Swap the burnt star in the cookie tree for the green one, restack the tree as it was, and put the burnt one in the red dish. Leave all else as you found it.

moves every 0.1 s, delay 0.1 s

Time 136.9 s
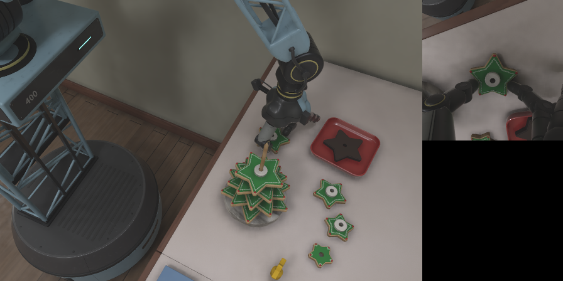C554 R544683384500600500574500567055t500461676i530625657m500539678r470624658e472523377

Rt500509498i500493506m500484497r500493506
Rt500509498i500492506m500486497r500493505
Rt500511498i500492506m500485497r500494504
Ri500492506r500495503
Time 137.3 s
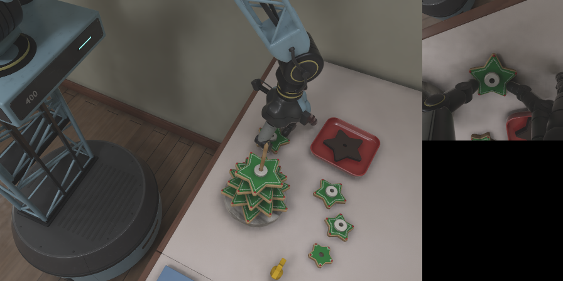C554 R544683384500600500574500567052t500461675i530616664m500536677r470613667e472523377

Ri500492505r500492505
Rt500510498i500492505r500492505
Ri500492505r500492505
Ri500492505
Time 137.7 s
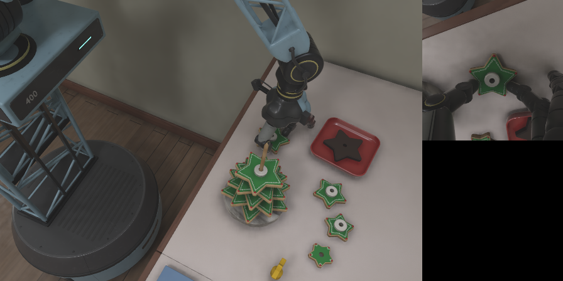C554 R544683384500600500574500567051t500462675i530606670m500536677r470604672e472523377

Ri500492504r500497502
R499501499
R499500499i500496502r500499500
R499497500i500497501r500501499
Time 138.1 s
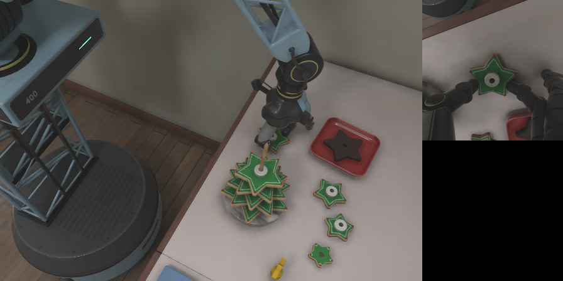C554 R543683384500600500574500567051t500462675i530597675m500536678r470601674e472523377

R499495500r500500499
R500494500r500498501
R500494500r500496502
R500495500
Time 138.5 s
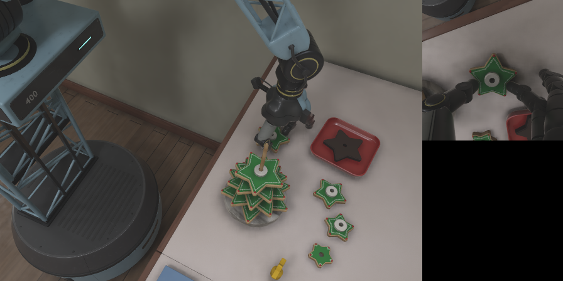C554 R543681384500600500574500567051t500462675i530595676m500536678r470599674e471522377

R500496500
hold
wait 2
R499498500
R499495500
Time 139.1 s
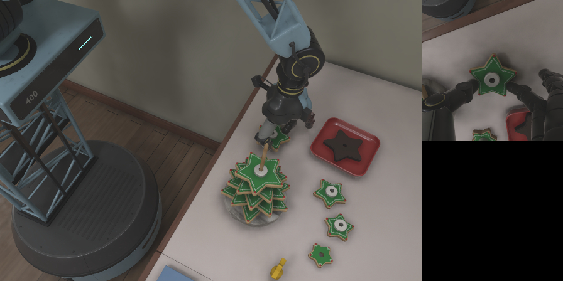C554 R543680384500600500574500567051t500462675i530595676m500536678r470597676e470521377

R500493500
R500493500
R500491500
R499487500
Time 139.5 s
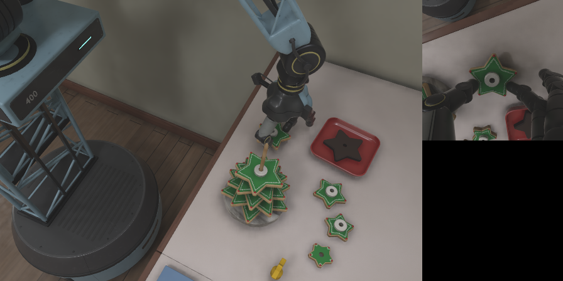C554 R543677384500600500574500567051t500462675i530595676m500536678r470597676e469520377

R500481500
R500477500
R500471499
R500466499
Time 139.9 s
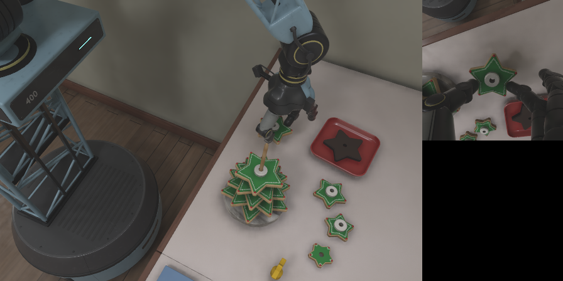C554 R543670384500600500574500568051t500462675i530595676m500536678r470597676e465516378

R500459500500504500500
R500456501500509501500e478480503
R500455500501514501500
R499458498501517501500
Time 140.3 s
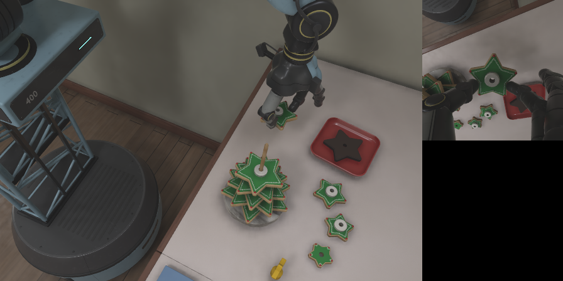C554 R543654384501600500578500563051t500462675i530595676m500536678r470597676e457508379

R499462498501518500500
R499465497500518500500
R498467492500518501500
R496469489501518501500
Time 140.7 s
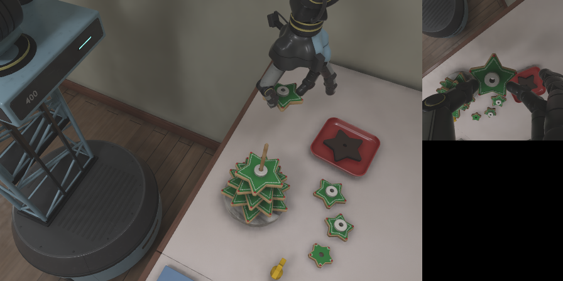C554 R543637383501600500591499541051t500462675i530595676m500536678r470597676e448501382

R494471485501518500500
R492474482501518500500
R491478478501518500500
R490483474500518500500
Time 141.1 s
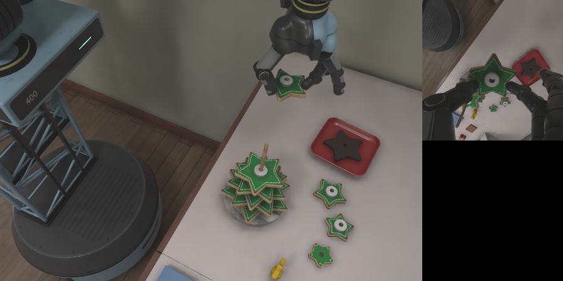C554 R540625378501600501599499516051t500462675i530595676m500536678r470597676e441496384

R488488470500518501500
R486492468501518501500
R486495464501518500500
R484498460500517500500
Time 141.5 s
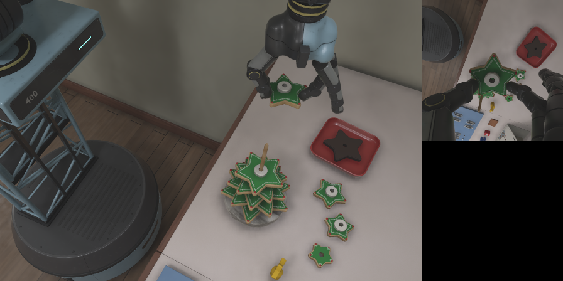C554 R536619366501600502599499489051t500462675i530595676m500536678r470597676e436493383

R484500461500512500500
R485500463500507500500
R487500468
R489502472
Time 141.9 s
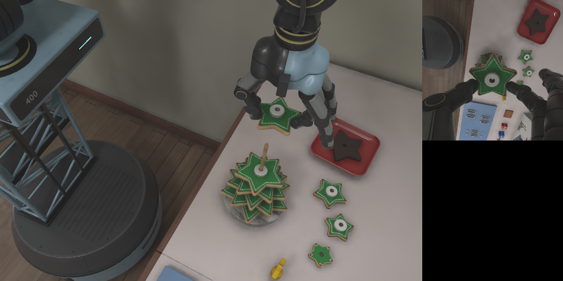C554 R529619349502600502596499470051t500462675i530595676m500536678r470597676e433492379

R492506479
R494509486
R497509493
R499507497
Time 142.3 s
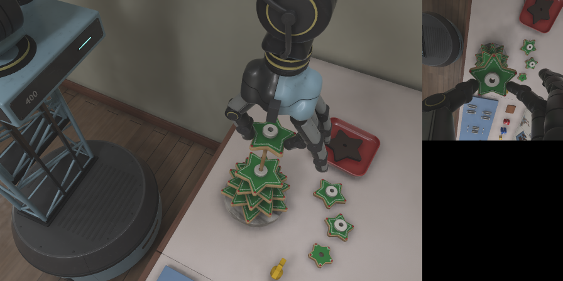C554 R526621340502600502595499470051t500462675i530595676m500536678r470597676e432493375

hold
hold
hold
R500500500500501500500
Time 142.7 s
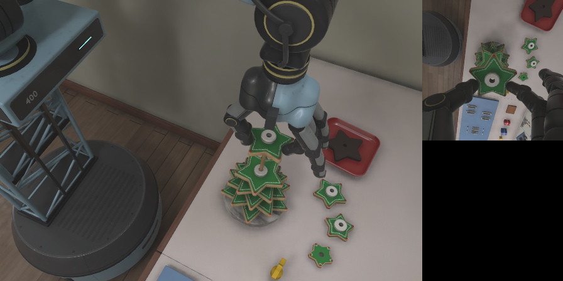C554 R526623339501600502595499470051t500462675i530595676m500536678r470597676e433493375

hold
hold
R499501500
R499503500501500500500
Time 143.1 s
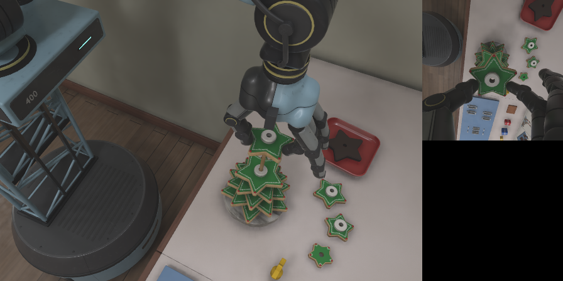C554 R526623339501600502595499469051t500462675i530595676m500536678r470597676e433493375

R499504500
R499504500
R499504501
R500505501
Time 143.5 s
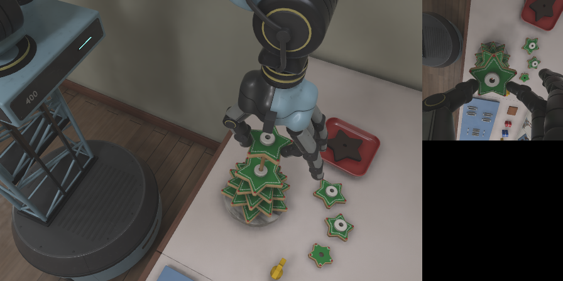C554 R525625339501600503595500469051t500462675i530595676m500536678r470597676e434494374

R500505500
R500505500
R499504500
R500505500
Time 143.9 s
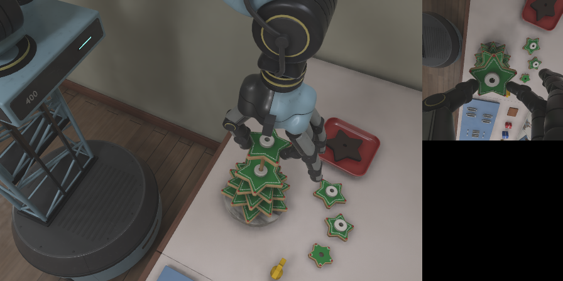C554 R525627340501600503595500469051t500462675i530595676m500536678r470597676e434494374

R500505500
R500505500
R500504500
R500504500
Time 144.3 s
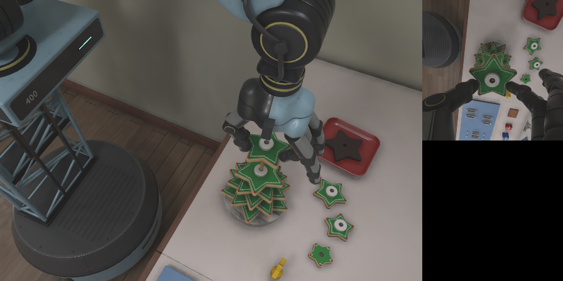C554 R525629340501600503595500469051t500462675i530595676m500536678r470597676e435495373

R500504500
R499504500
R499504500
R500505500
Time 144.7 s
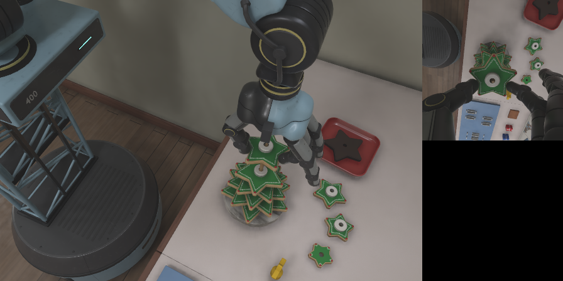C554 R525631340501600503595500469051t500462675i530595676m500536678r470597676e436496373

R501505500
hold
hold
hold
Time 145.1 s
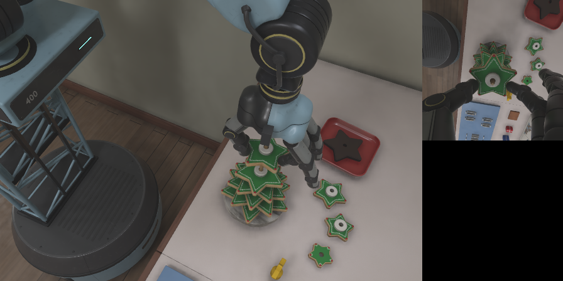C554 R525633340501600503595500469051t500462675i530595676m500536678r470597676e437496373

hold
R500501500
R499503500
R499506500
R500509500
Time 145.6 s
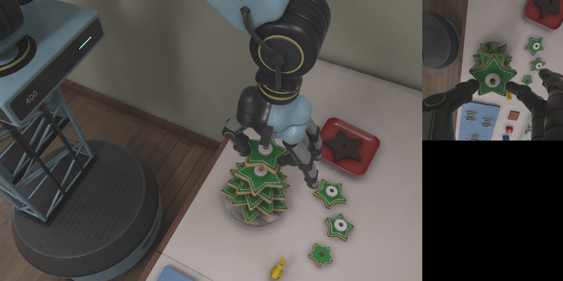C554 R525633340501600503595500469051t500462675i530595676m500536678r470597676e437496373

R500511500
R500512500
R500513500
R500513500
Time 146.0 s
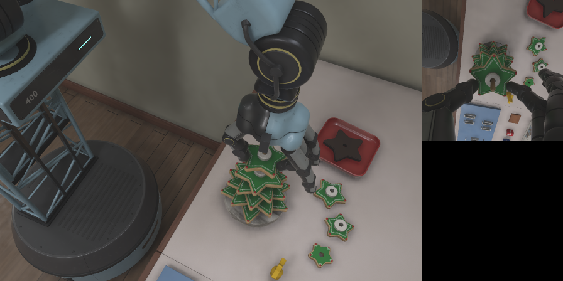C554 R525638340501600503595500469051t500462675i530595676m500536678r470597676e439498371

R499513500
R499512500
R500511500
R500510500
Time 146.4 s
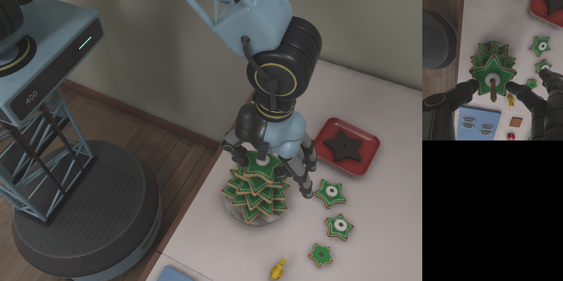C554 R525644340501600503595500469051t500462675i530595676m500536678r470597676e442500370

R500508499
R500505499
R500504500
R500503501
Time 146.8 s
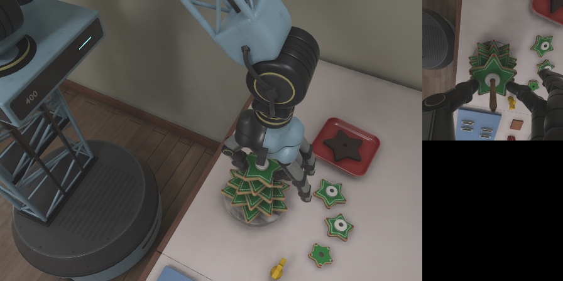C554 R525647339501600503595500469051t500462675i530595676m500536678r470597676e443501369

R500503500
R500503500
hold
hold
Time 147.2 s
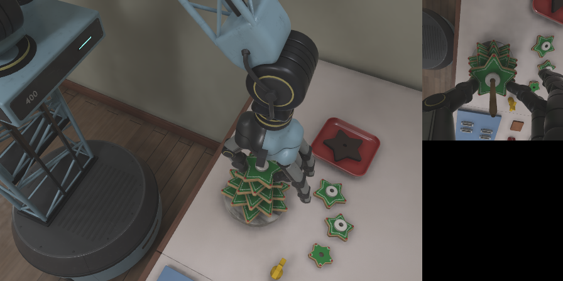C554 R525648339501600503595500469051t500462675i530595676m500536678r470597676e444502369

hold
Rt500505499m500492498
Rt500499500m500499500
Rm500501500
hold
Rt500499500m500501500
Rm500501500
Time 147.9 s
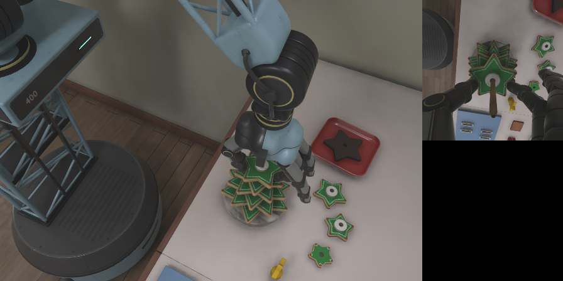C554 R525648340501600503595500469055t500460676i530595676m500538678r470597676e444502369

Rt500494500i500502499m500505500r500502499
Rt500490500i500515492m500508500r500514492
Rt500492500i500520489r500520488
Ri500520488r500520487
Ri500515489r500513490
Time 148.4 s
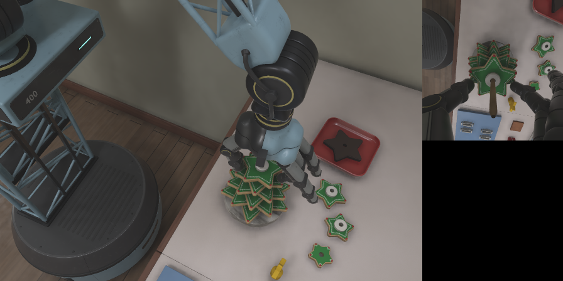C554 R525648340501600503595500469070t500452676i530611668m500545678r470613667e444502369

Ri500510492r500507494
Rr500505496
Ri500504497
Rr500504496
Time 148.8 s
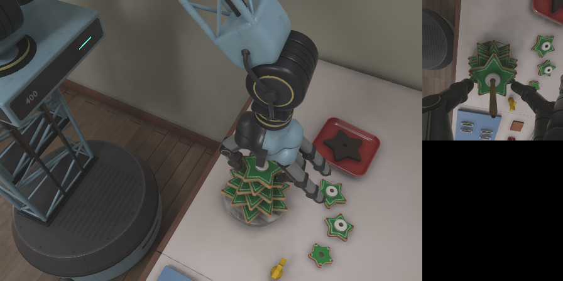C554 R525648340501600503595500469071t500451676i530623658m500546678r470622660e444502369

hold
hold
R500497500r500501499
R500492500
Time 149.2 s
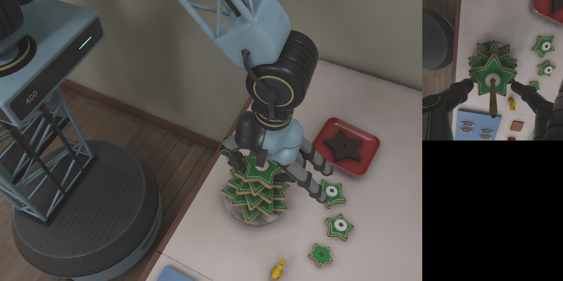C554 R525648340501600503595500469072t500451676i530625657m500546678r470624657e444502369

R500485500
R500479500
R500471500
R500465500
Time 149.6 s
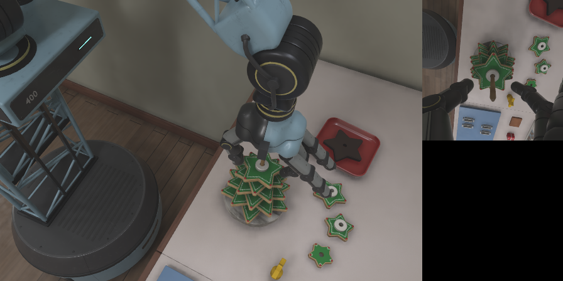C554 R525641340502600503595499469072t500451676i530625657m500546678r470624657e442499370

R501458500
R504456501
R518463503
R532475505500500501500
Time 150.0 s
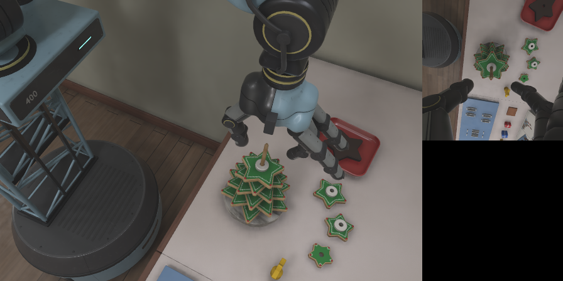C554 R526624340502600503595499469072t500451676i530625657m500546678r470624657e434494374

R544488507
R548497509t500501500m500499500
R549502508
R550504508499499500500
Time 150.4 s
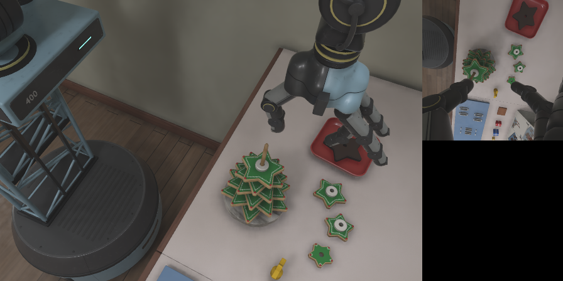C554 R545619343501600503595500469071t500451676i530625657m500546678r470624657e443499374

R548509508t500503500i500499501m500496500r500499501
R545516509t500502500i500500499m500499500r500501500
R539526507499499499500t500503500i500499500m500496500r500499501
R533535505498499499500t500500501i500501499m500500501r500500499
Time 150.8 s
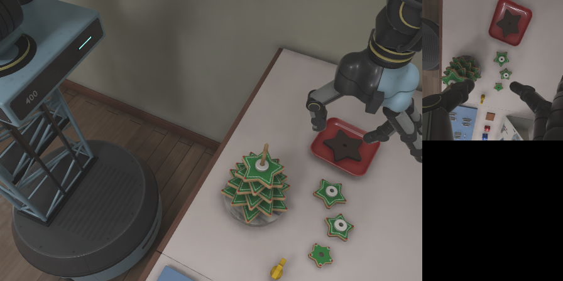C554 R564624346500600502595501470067t500453676i530623659m500544678r470625656e458511373

R524542504t500501500i500505496
R515546503i500505496m500501500r500503497
R507548501499499499500r500503497
R503549500m500499500r500505496
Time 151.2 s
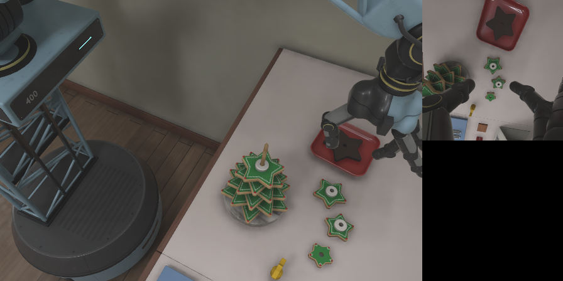C554 R573641348500600501596500471066t500454676i530625657m500544678r470620661e470523373

R501549500t500501500m500499500
R499548499
R499543499
R500537500
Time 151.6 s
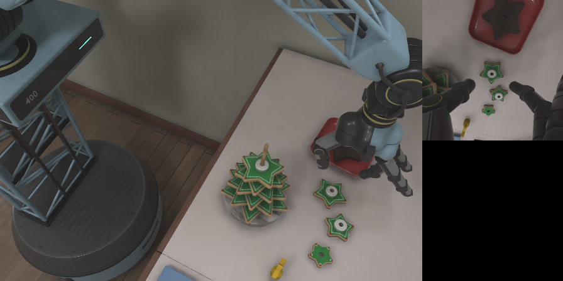C554 R574662348500600500596500472065t500455676i530623658m500543678r470623659e477532371

R500530500500500500500r500502498
R499524500
R500516500
R500510500
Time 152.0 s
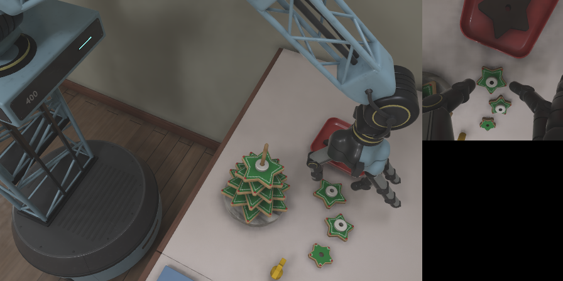C554 R574674348500600500596500472065t500455676i530623658m500543678r470623659e481539370

Rr500503497
hold
hold
hold
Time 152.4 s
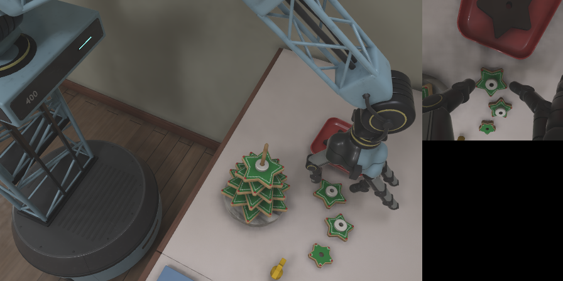C554 R574676348500600500596500472065t500455676i530623658m500543678r470622659e482540370

R500502500t500501500m500499500r500502498
R500503500t500503500i500500499m500495499
R499505500t500501500i500501499m500498500
R499506500t500502500m500497500
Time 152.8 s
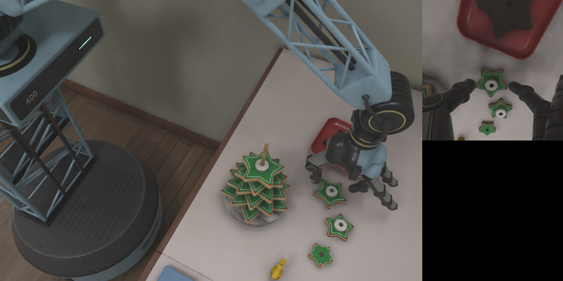C554 R574677348500600500596500472061t500456676i530622660m500540678r470622660e482540370

R500506501t500506499i500501499m500493499r500501499
R500506501t500503500i500503497m500498500r500503497
R500506501t500503500m500496500r500503497
R499507500t500500501i500505496m500502501r500505496
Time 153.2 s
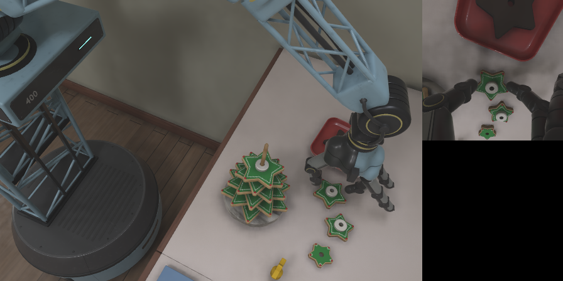C554 R574679348500600500596500472054t500459675i530620661m500537678r470620661e483542370

R500506500
R500506501
R500505501
R500504500
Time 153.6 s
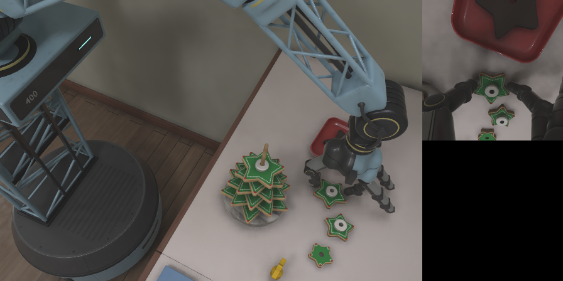C554 R574682349500600500596500472055t500459676i530625657m500538678r470625657e483543370

R500503499
R499503500
Rm500501500
Rm500501500
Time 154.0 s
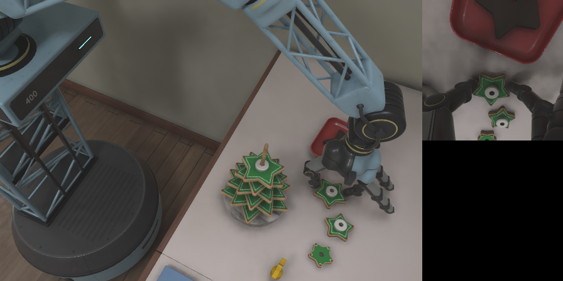C554 R574683349500600500596500472055t500460676i530625657m500538678r470625657e484544370

Rt500499500m500501500
Rt500499499
Rt500502499m500499500
Rt500505500m500495500
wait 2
Rt500505500m500496500
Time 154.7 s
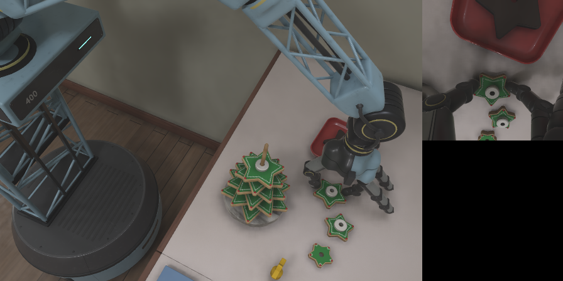C554 R573683349500600500596500472049t500462676i530625657m500535678r470625657e484544370

Rt500505500m500495500
Rt500501500i500499500m500498500r500499500
Rt500504499i500497503m500493499r500497503
Rt500505499i500493506m500491498r500493506
Ri500493506r500493506
Rt500507499i500492506m500491498r500492506
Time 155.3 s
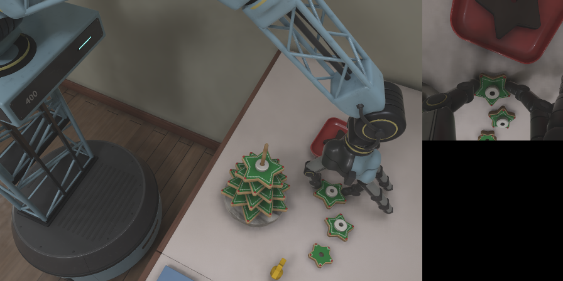C554 R573683349500600500596500472046t500464676i530622659m500533678r470622659e484544370

Ri500492506r500492506
Ri500492506r500492506
Ri500492505r500492505
Ri500492505r500492505
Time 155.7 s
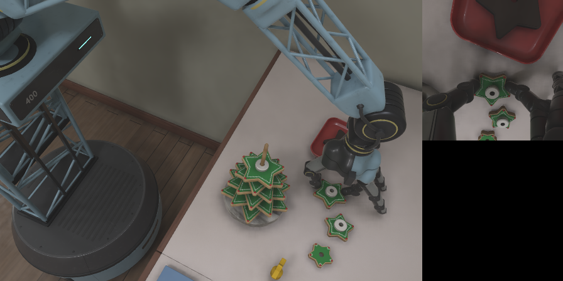C554 R573683349500600500596500472046t500464676i530612667m500533678r470612667e484544370

Ri500492505r500492505
Ri500492505r500492505
hold
R500501500
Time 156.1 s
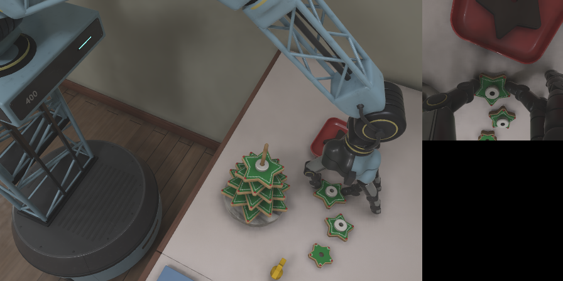C554 R573683349500600500596500472046t500464676i530602673m500533678r470602673e484544370

R500499500
R501497500
R501495500
R500494500
